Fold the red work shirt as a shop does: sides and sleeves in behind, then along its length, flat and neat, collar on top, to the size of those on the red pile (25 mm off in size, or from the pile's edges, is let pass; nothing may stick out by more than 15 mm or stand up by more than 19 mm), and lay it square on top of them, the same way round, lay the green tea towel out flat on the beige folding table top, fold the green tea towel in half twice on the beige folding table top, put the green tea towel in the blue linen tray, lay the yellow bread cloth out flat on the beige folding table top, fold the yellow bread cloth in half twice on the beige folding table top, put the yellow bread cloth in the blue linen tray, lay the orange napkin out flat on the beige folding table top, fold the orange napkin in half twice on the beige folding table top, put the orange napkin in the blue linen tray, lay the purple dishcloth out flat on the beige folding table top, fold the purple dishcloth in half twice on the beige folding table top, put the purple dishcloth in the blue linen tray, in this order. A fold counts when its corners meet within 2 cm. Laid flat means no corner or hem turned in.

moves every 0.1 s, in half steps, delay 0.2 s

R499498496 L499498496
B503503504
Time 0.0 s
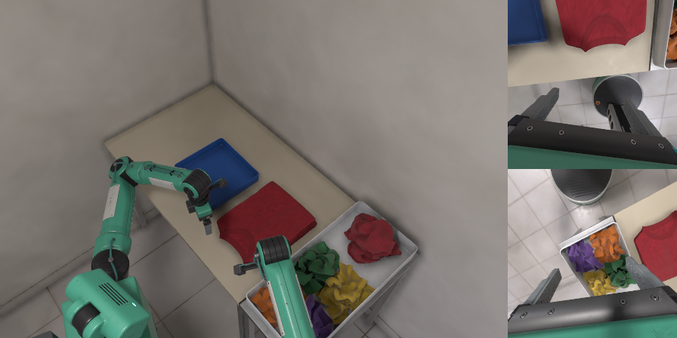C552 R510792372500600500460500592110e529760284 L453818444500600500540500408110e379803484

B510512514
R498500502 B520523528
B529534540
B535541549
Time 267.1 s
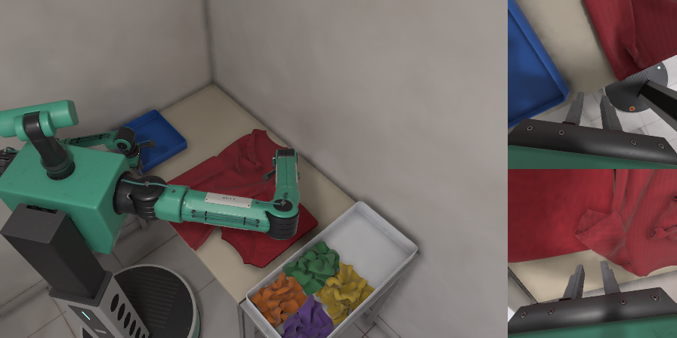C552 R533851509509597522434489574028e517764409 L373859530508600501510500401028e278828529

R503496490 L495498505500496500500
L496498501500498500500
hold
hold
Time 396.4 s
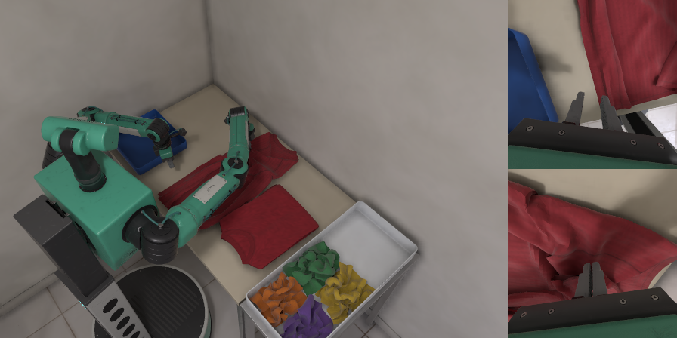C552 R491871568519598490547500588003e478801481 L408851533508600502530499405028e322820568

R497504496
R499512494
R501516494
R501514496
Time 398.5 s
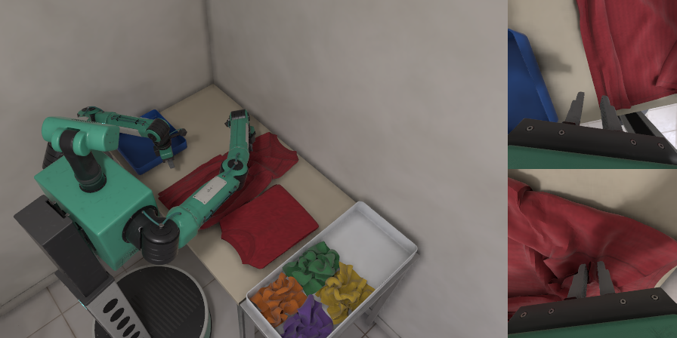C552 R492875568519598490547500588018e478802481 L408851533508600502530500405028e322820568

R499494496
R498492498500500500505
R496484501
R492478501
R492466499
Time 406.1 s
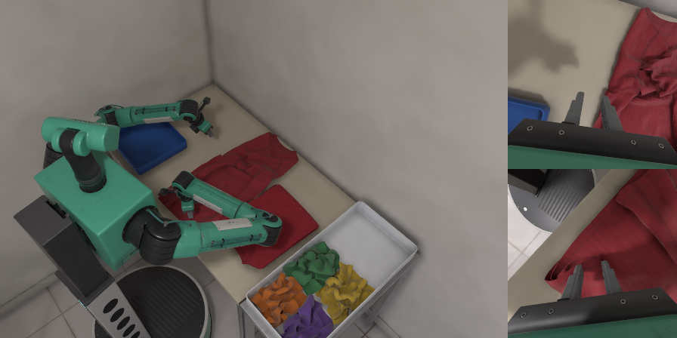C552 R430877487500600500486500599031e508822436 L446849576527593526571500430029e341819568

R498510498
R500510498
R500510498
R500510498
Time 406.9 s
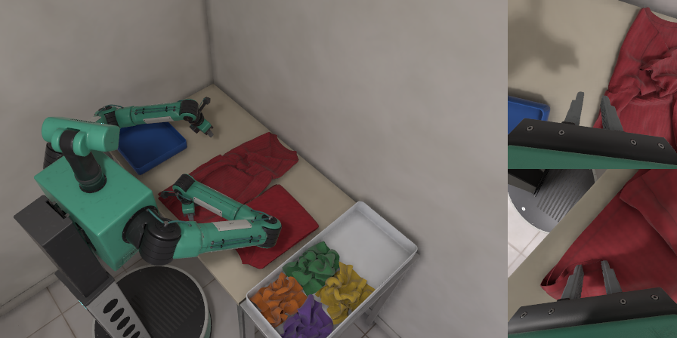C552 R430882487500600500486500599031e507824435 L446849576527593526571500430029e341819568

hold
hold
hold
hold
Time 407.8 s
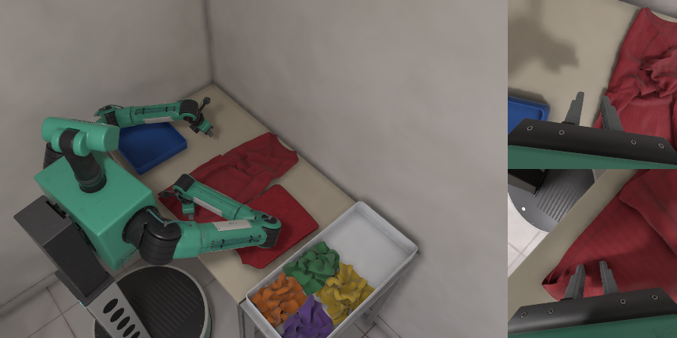C552 R430882487500600499486501599021e507824435 L446848576527593527571500430029e341819568

R501500506
R499500506500500500497
R499500506
R499500506502500500495
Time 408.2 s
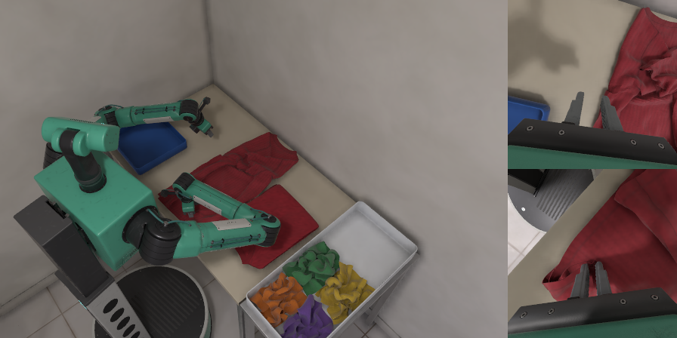C552 R430882489500600499486501599008e506824437 L446848576527593527571500430029e341819568

R499500506
R499500504
hold
hold
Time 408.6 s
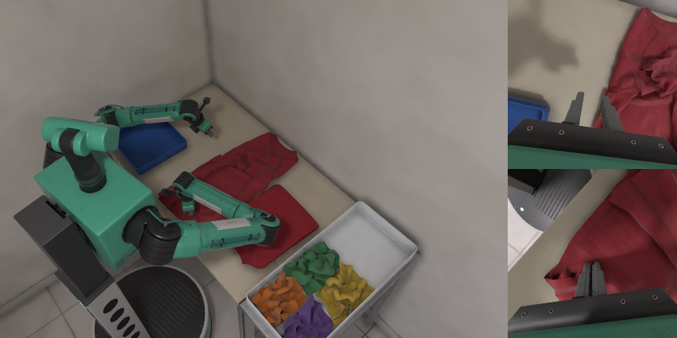C552 R430882490500600500486500599002e506824438 L446849576527593527571500430029e341819568

R498500500
hold
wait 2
R500496498
R498494498
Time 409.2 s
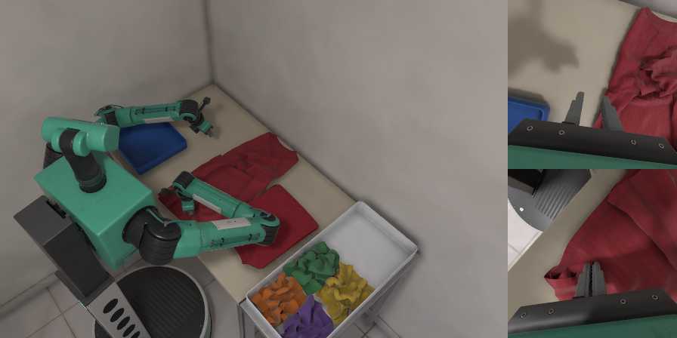C552 R430882490500600500486500599002e506824438 L446849576527593526571500430029e341819568

R497488496
R495482495
R491480491500498500500
R486482486500492500500
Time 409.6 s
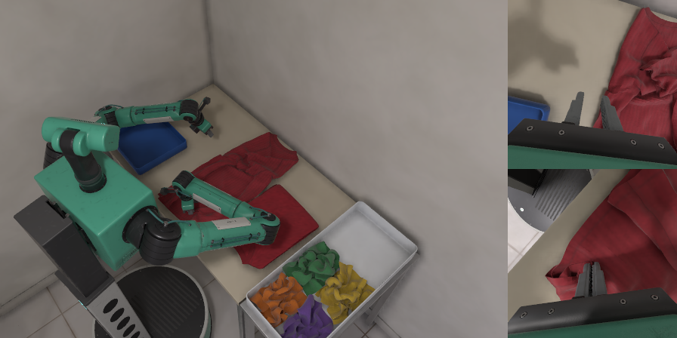C552 R429880490500600500486500599002e506823438 L446849576527593526571500430029e341819568

R485484482500482500500
R483488480500474500500
R483492478500470502500
R481496478500468502500
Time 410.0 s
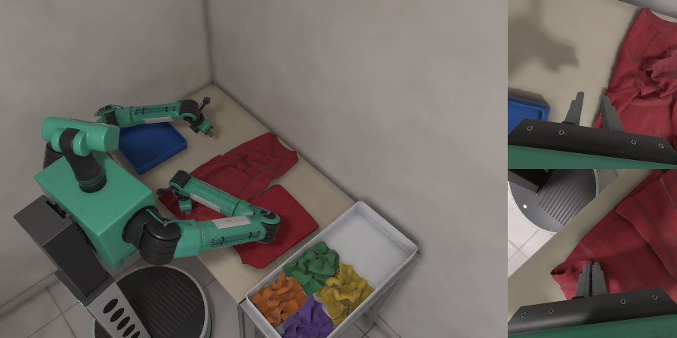C552 R426877487500600500474500597002e506822440 L446848576527593526571500430029e341819568

R483500476500470500500
R483504476500472500500
R485504476498476500500
R487504480498480500500
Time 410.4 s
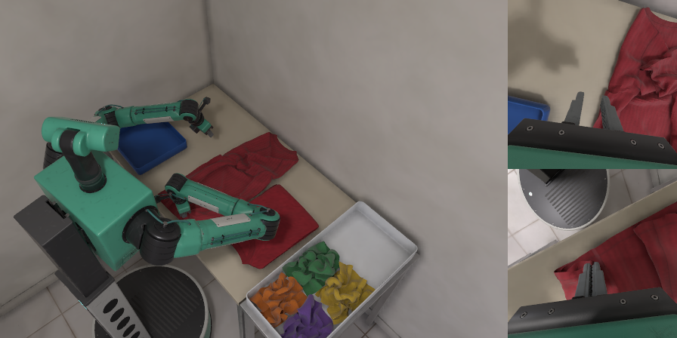C552 R423877483500600500454500589002e506821441 L446849576527593526571500430029e341819568

R492504485500486500500
R495502491500492500500
R497500494500496500500
hold
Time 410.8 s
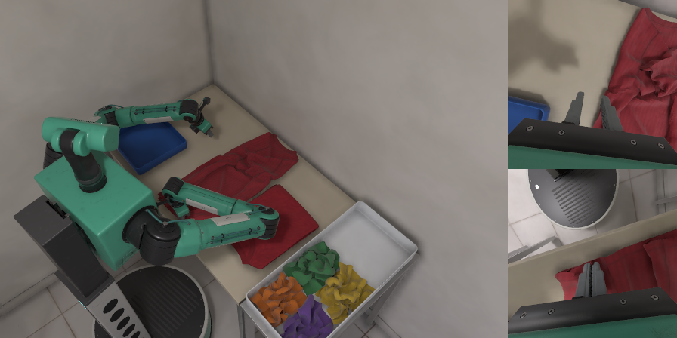C552 R421878480500600500445500584002e506821442 L446849576527593526571500430029e341819568

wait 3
R499502496
R499504492
R500506488
R500508484
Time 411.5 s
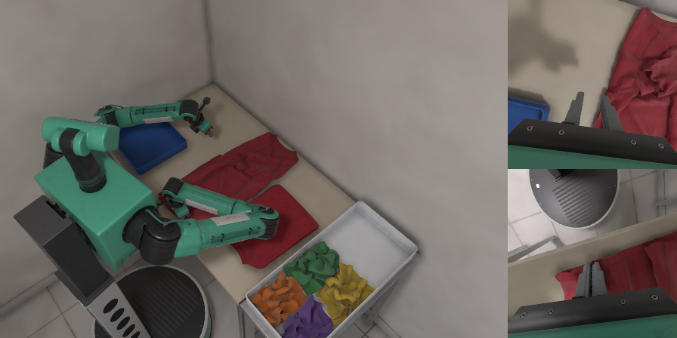C552 R421878479500600499444500583002e506821442 L446849576527593526571500430029e341819568

R500508486
R500506488
hold
hold
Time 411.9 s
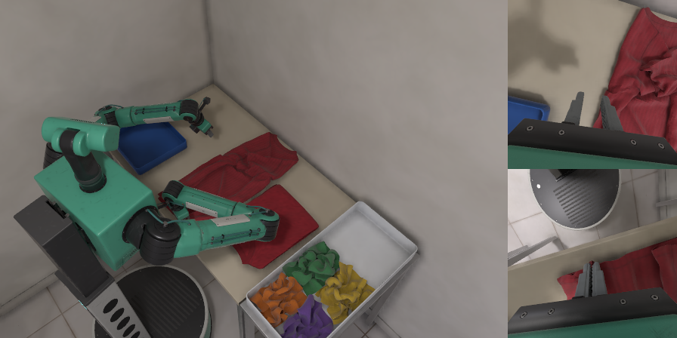C552 R421880477500600500444500583002e506822440 L446849576527593526571500430029e341819568

hold
R500498498502500500515
R498498498502500500513
R498500498500500500500
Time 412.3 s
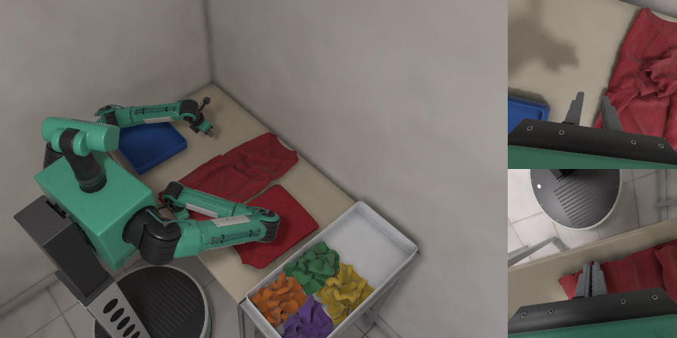C552 R421880476500600500444500583002e506822440 L446849576527593526571500430029e341819568

R500500498
hold
hold
hold
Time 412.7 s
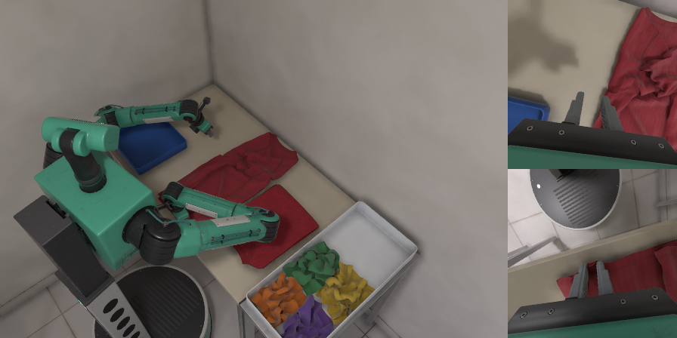C552 R421880476500600500444500583015e506822440 L446849576527593526571500430029e341819568

hold
R498496498 L499500494
R498492498500500500505 L499502490
R496486499 L498506482
R496482499 L498508474
R498474500 L499514462498502502500
R502466500500500500504 L500520454497502505500
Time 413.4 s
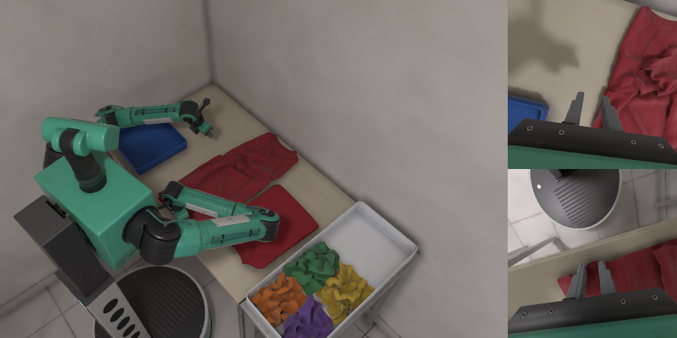C552 R421878476500600500445500583020e506822441 L446850573527593527571500429029e341820567

R510462501 L499524450495504505500
R516460502500500500504 L501526445493506507500
R529460502 L501528445491506509500
R540462501 L503530449491506509500
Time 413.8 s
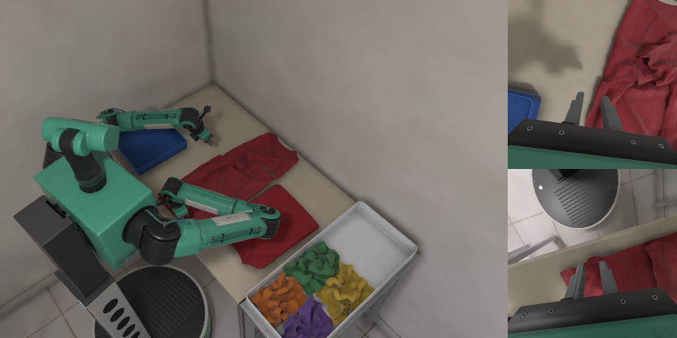C552 R421872477500600500444500583024e507819442 L446853566525594524570500428029e342823566

R554466497500502500500 L502530457495504507500
R564468495500504500503 L501530462497504505500
R574472492500506500500 L499530466497502505500
R582472493500506500500 L500530470497502505500
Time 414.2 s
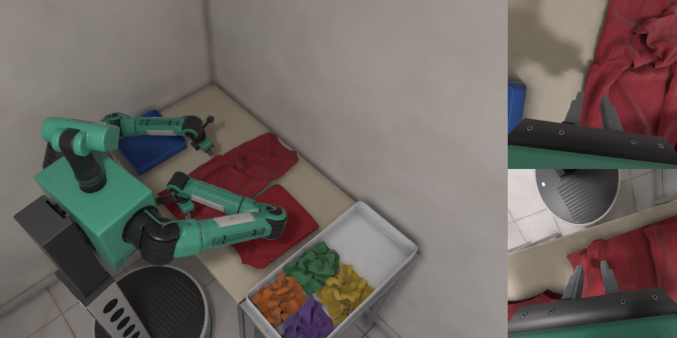C552 R430865477499600500445500583028e513812436 L446860556520596518567500426029e346826563

R585474490500506498500 L500530474496502503500
R584478491500504498500 L499528478496502503500
R579480489500504500500 L497528480496502503500
R575482488500506500505 L500524484498502502500
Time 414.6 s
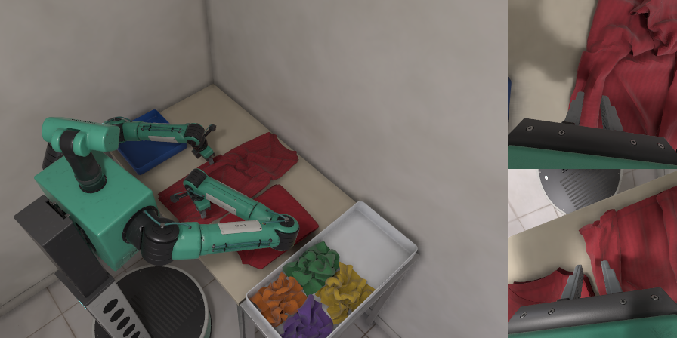C552 R446859476499600500448500586031e521803421 L446867549518597515566500424029e347830561

R571486484500506498500 L500522488
R566490481500506500497 L499522492
R562492479500506500500 L497522496e500502498
R560492478500506500500 L498522498
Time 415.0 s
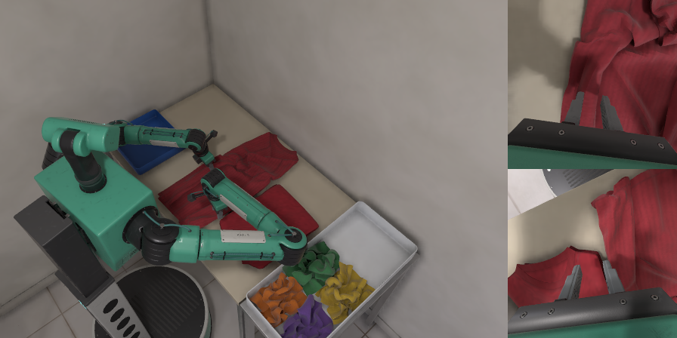C552 R463856473500600500451500587036e525797405 L447872546516598514565500424029e348832559

R560492478500506498500 L498520500
R558492480 L498520498
R550494483500504500500 L498516498
R540494484500504500500 L498516498
